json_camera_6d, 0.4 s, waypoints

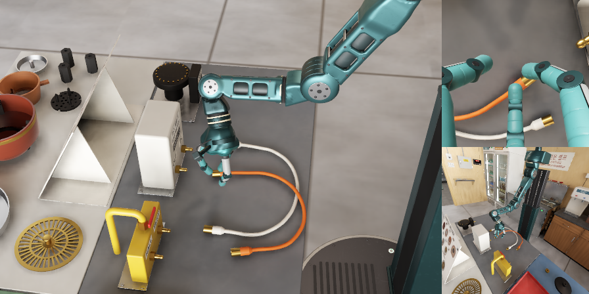R -11 63 1672, -8 72 69, -38 -66 65, 34, tips 0 -39 153, 16 9 153, -16 9 153. Base. Camera 2070, -3 -72 -69
{"arm": {"position": [-0.011, 0.063, 1.672], "rotation": [-0.923, 0.207, -0.323, -0.376, -0.658, 0.653], "gripper": 0.034, "thumb": [0.000, -0.039, 0.153], "index": [0.016, 0.009, 0.153], "middle": [-0.016, 0.009, 0.153]}, "base": [0.000, 0.000, 0.000]}

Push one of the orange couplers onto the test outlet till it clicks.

{"arm": {"position": [-0.039, 0.090, 1.629], "rotation": [-0.633, 0.473, -0.614, -0.769, -0.480, 0.423], "gripper": 0.033, "thumb": [0.000, -0.039, 0.153], "index": [0.016, 0.010, 0.153], "middle": [-0.016, 0.009, 0.153]}, "base": [0.000, 0.000, 0.000]}
